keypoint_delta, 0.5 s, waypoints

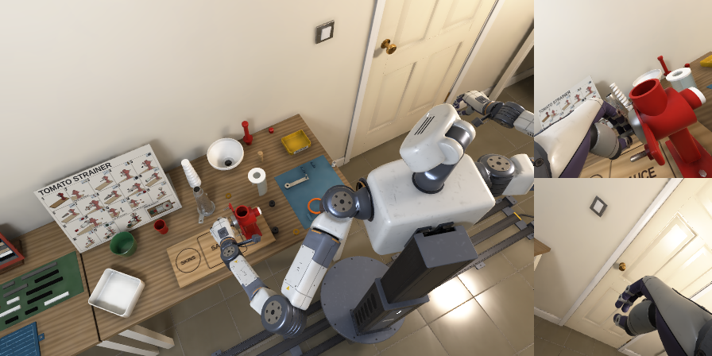R 679 1145 956, -14 93 35, -34 -38 86, 8, tips 15 35 125, 23 59 125, 6 59 125, -10 40 66, -22 39 60. L -257 1313 554, -10 90 42, 45 42 -79, 7, tips 15 -35 124, 23 -56 126, 7 -57 126, -10 -43 56, -22 -42 51. Base. Camera 2270, -6 86 51, 100 7 0

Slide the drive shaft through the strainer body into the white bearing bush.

R500500500502502496499498503t500500500i501500500m500500500r500500499l500500500 L505502502497497506503502495t502482494i498509497m500507497r500500500l501501501 B500501500
